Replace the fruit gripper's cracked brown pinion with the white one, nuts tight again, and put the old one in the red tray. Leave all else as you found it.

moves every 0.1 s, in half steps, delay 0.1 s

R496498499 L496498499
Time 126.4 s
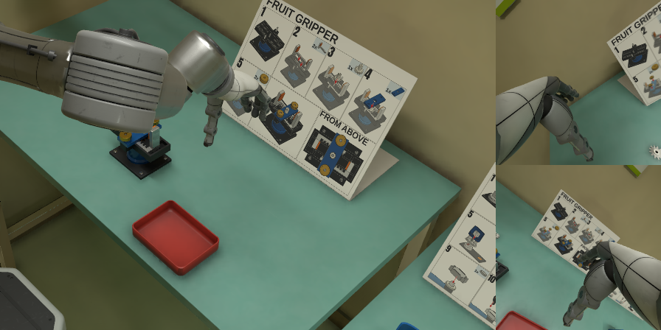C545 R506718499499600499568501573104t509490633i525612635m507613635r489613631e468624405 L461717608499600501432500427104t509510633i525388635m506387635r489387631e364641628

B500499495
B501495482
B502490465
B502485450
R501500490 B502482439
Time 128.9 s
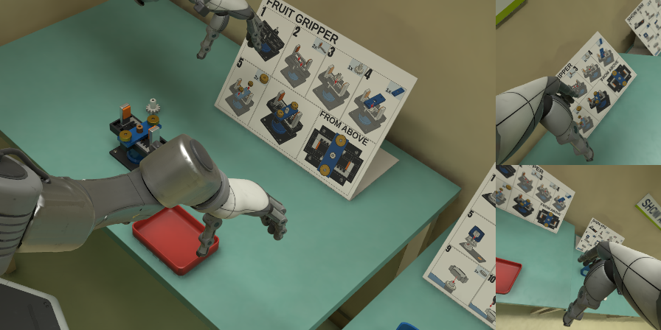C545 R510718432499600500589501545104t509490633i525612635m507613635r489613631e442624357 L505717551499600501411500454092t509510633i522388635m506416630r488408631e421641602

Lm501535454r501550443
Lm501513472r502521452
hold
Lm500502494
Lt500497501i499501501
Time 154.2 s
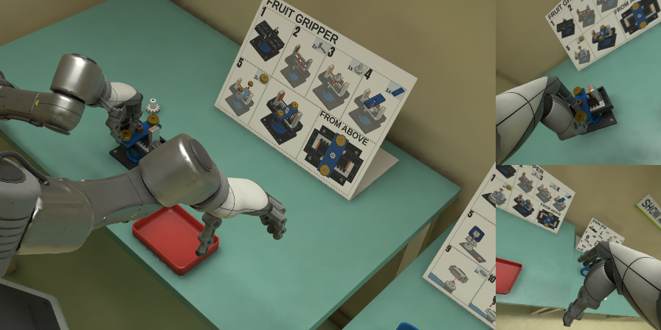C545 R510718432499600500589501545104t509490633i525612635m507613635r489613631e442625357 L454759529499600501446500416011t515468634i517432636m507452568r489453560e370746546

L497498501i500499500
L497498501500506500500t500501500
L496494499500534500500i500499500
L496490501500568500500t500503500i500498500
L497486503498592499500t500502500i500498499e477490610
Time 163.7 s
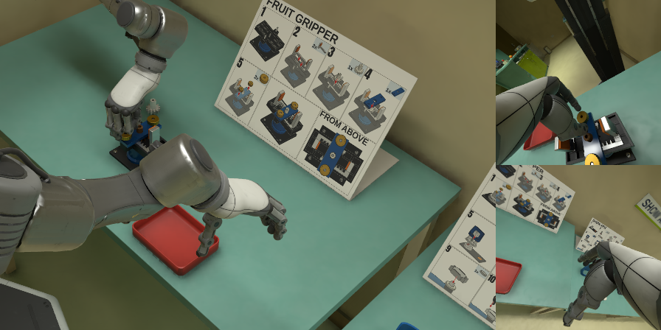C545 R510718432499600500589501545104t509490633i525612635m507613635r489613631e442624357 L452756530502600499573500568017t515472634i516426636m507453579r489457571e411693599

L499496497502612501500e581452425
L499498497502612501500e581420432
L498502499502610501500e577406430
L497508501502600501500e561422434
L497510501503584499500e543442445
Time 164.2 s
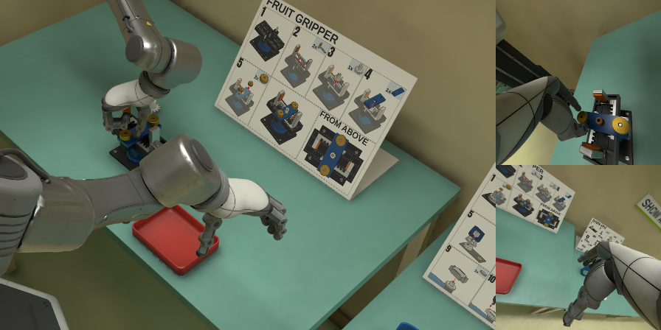C545 R510718432499600500589501545104t509490633i525612635m507613635r489613631e442624357 L453757530500600498596500474017t515472634i516426636m507453580r489457571e430675583

L497506503503550499500e524470466
L497500503502518501500
hold
hold
Lt501497500i500503500
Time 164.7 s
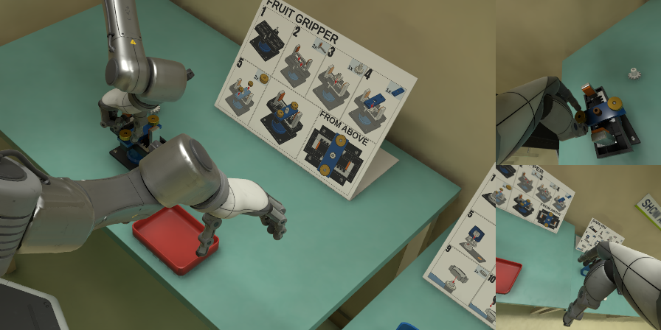C545 R510718433499600500589501545104t509490633i525612635m507613635r489613631e442624357 L454759530499600499584500446017t515472634i516426636m507453580r489457571e432671579

L498498499501498498500t501494500i500506500
Li500506500
L497498501500498500500t501495500
L497498501500498500500t500497499i500506499
L497498501500492500500t501491497i502511497m500500498r500499498
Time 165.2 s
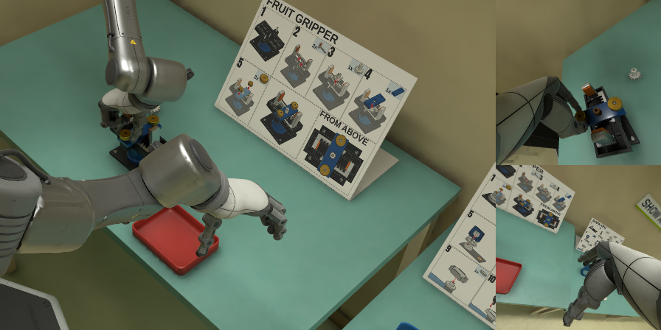C545 R510718432499600500589501545104t509490633i525612635m507613635r489613631e442624357 L454759530499600499585500447011t515468635i516430636m507453580r489457571e432671579

L497498501500462500500t501485495i502517494m500500496r500500497
L497498501500428500500t502483495i503517494e485510527
L497498501498406499500t501484495m500500497r500500497
L498496499498396499500t501484495m500500497r500500497
L499496502500390500500t501485496m500500497r500500497e457514568
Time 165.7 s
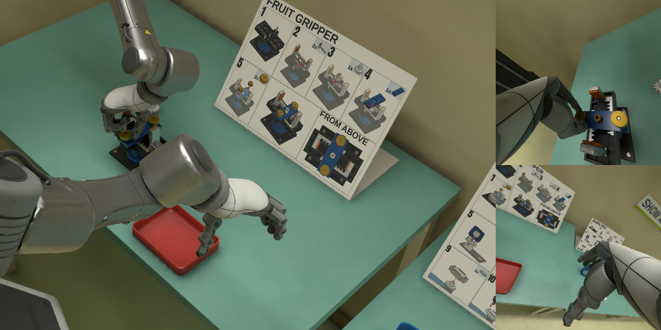C545 R510718433499600500589501545104t509490633i525612635m507613635r489613631e442624357 L453759530500600499600500499009t516467634i517431636m507453575r489457567e427674588

L499496502500388500500t501485496m500500497r500499497
L497496501498390499500t501485496m500500497r500499497e441506580
L497498501496390499500t501485496m500500497r500499497
L499498502499396497500t501485496m500500497r500499497
L499498502499404497500t501485495m500499497e442494561
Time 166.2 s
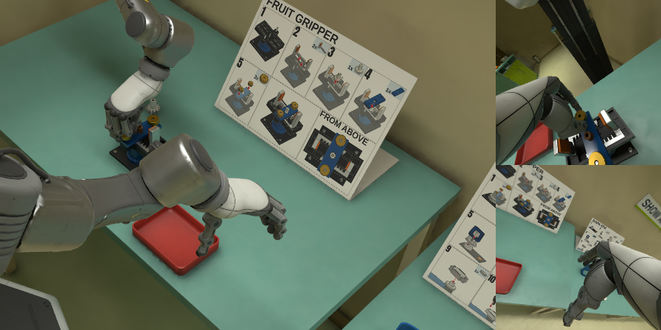C545 R510718433499600500589501545104t509490633i525612635m507613635r489613631e442624357 L452759530500600501554499584009t516467634i517431636m507453570r489455562e412675608

L499498502497414497500t501485496r500498499
L499498502497420497500t501485495
L499498502499424497500t501485496
L497498501498426499500t501485496
L497498501497422497500t501485496e419586522
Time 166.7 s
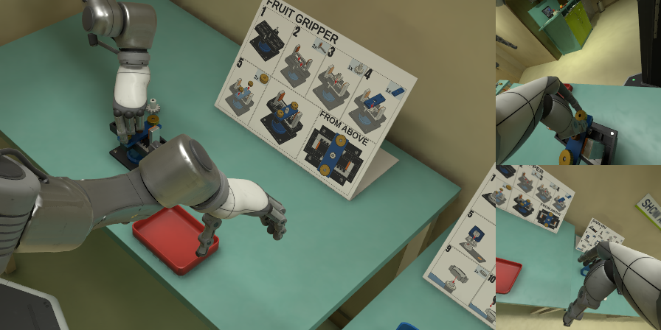C545 R510718432499600500589501545104t509490633i525612635m507613635r489613631e442624357 L452759529500600502482498598009t516467634i517431636m507452568r489453561e398677618

L496498501499418497500t502485495
L496498501499412497500t502484495
L496498499499408496500t502485495
L498498499501400496500t502485495
L498500499503396497500t502485495
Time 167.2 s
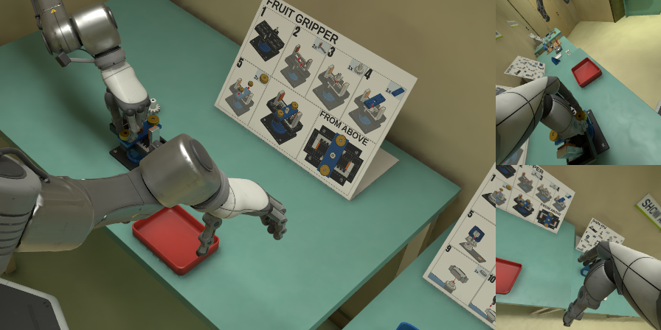C545 R510718433499600500589501545104t509490633i525612635m507613635r489613631e442624357 L452759529499600500417499556010t516467634i517431635m507452568r489453561e378709613

L498500499503392499500t502484495
L498500499503390499500t502484495e497600386
L498498499503392499500t502484495
L498498499503398499500t502484496
L498498499504414499500t502484496e523548390
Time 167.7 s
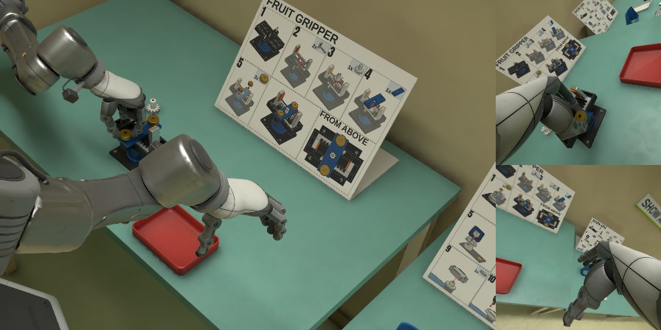C545 R510718432499600500589501545104t509490633i525612635m507613635r489613631e442624357 L453759528499600499407499462010t516468634i517432635m507452568r489453561e376734583

L499496497504432499500e508544383
L501496498503444499500t502483495i502515496e465564327
L498498499502448501500e454556304
L496498499504464501500t502482495i501512496e475524368
L496500499t502482495i501513496
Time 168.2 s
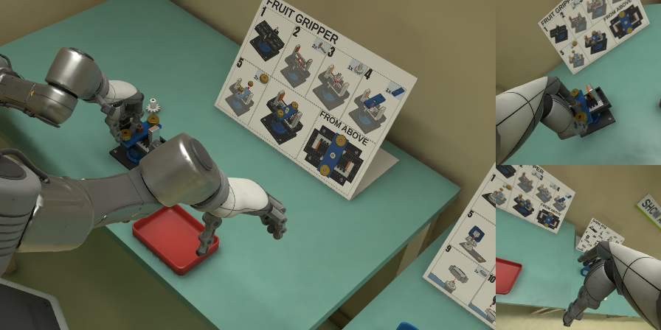C545 R509718432499600500589501545104t509490633i525612635m507613635r489613631e442624357 L454758529499600499443499418010t515468634i517432636m507452568r489453561e370746546

Lt502483495i502515495
hold
Lt502486496i502513496
Lt501494499i501505499
L497498501t500500499i500499500
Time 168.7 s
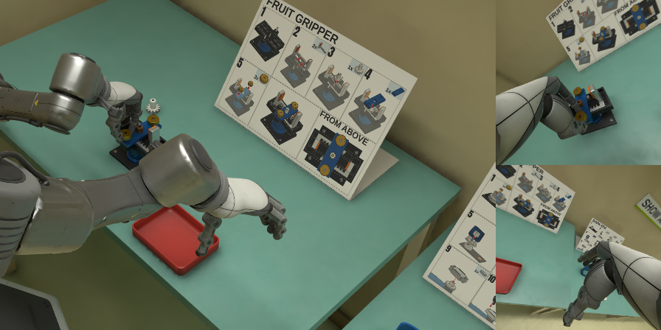C545 R510718432499600500589501545104t509490633i525612635m507613635r489613631e442625357 L454758529499600501446500416010t516468634i517432635m507452568r489453561e369746545

Lt500501500
L497498501500504500500i500499500
L497496501500530500500t500501500
L497490501500562500500t500501500i500498500
L499486502498588499500t499504500i499496500e480492601
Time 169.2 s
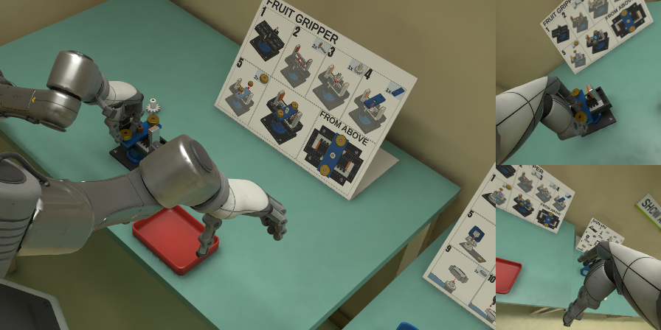C545 R510718432499600500589501545104t509490633i525612635m507613635r489613631e442624357 L454758528499600501428500430014t515471634i517429636m507452568r489453561e367746552

L499486502498604499500e482480627
L497490501498610499500t500502500e487466639
L497494501498612499500t500499500m500501505r500502505e492450640
L497496501498612499500t500499500m500502508r500501506
L497496501496612501500i500501500m499501509r500501506
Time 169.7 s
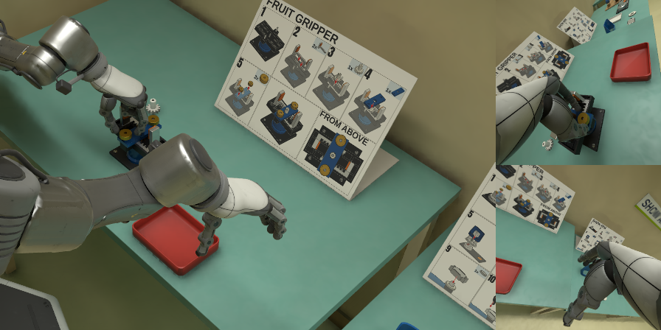C545 R510718433499600500589501545104t509490633i525612635m507613635r489613631e442624357 L453756528500600503402499522017t515473634i516426636m507453572r489455565e365736587

L496496501496612501500m499500505r500501505
L495496503496612501500m499499504r500502504
L497496503496610501500r500501503
L497496503495608503500e587396551
L499496502495608503500m500500502r500500501
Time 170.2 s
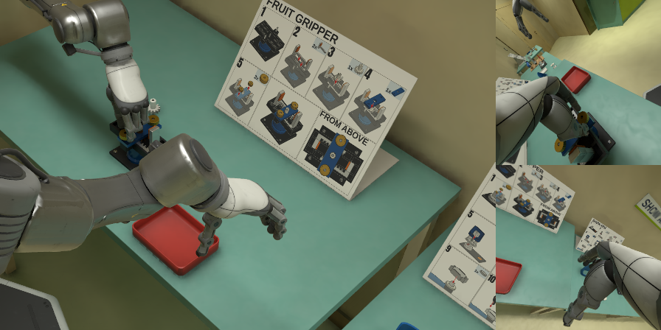C545 R510718433499600500589501545104t509490633i525612635m507613635r489613631e442624357 L452757529501600503467498594017t515473634i516426636m506453579r489456570e382709611

L500494500495608503500
L500492500497608501500e599446467
L498494499499610502500
L498496499499612502500
L497496497499612502500
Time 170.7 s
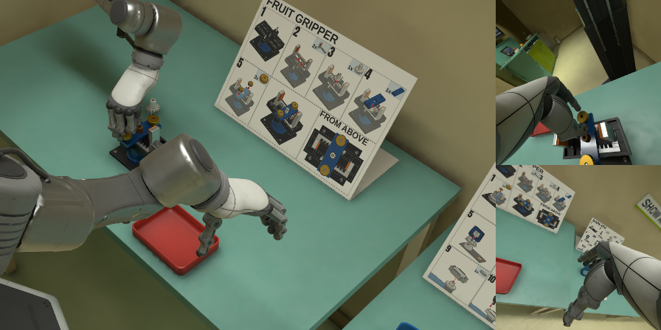C545 R510718432499600500589501545104t509490633i525612635m507613635r489613631e442624357 L452756530502600499562499578017t515473634i516426636m507453580r489456571e406695603

L497496497501614503500
L498496499502612501500e581458425
L498500499502612501500e583424430
L498502499502612501500e582404430
L497506501502604501500e568408432
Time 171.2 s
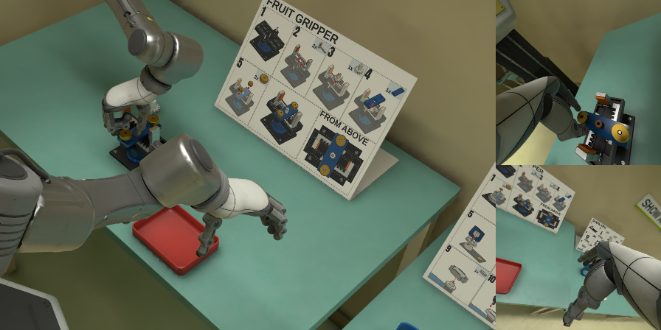C545 R510718432499600500589501545104t509490633i525612635m507613635r489613631e442624357 L453757530500600498599499486017t515473634i516426636m507453580r489456571e426679586

L497508501502588501500e548432442
L497506503502556501500
L495500503503524499500
hold
hold
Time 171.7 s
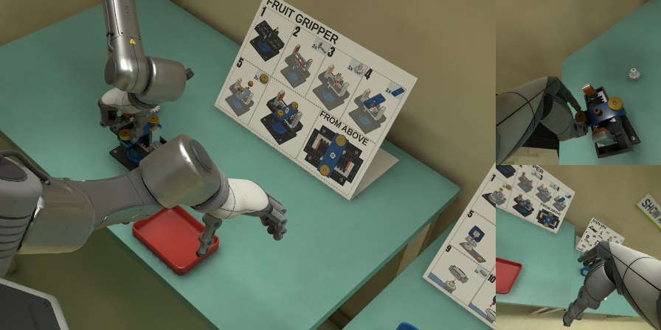C545 R510718433499600500589501545104t509490633i525612635m507613635r489613631e442624357 L453758530500600499584500445017t515473634i516426636m507453580r489456571e432671579

L498500499500498500500t500498500i500503500
Lt501495500i501506500
L496498499500498500500t501494500i501507500
L497498501500496500500t501495500i501507500
L497498501t500499500i500504499
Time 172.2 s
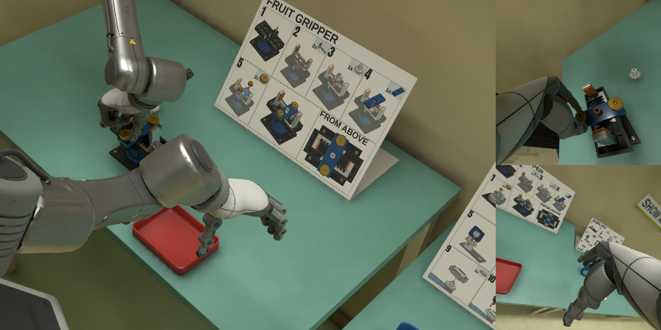C545 R510718432499600500589501545104t509490633i525612635m507613635r489613631e442624357 L453758530499600499585500447011t515469635i517430637m507453580r489456571e432671579

L497498501500492500500t501493498i501509497m500500499r500500499
L500498500500466500500t501487496i502514495m500500496r500500497
L500498500500434500500t502483494i503517494
L497498501498412499500t501485495m500500496r500500497
L497498503498400499500t501485496m500500497r500500497e467512557
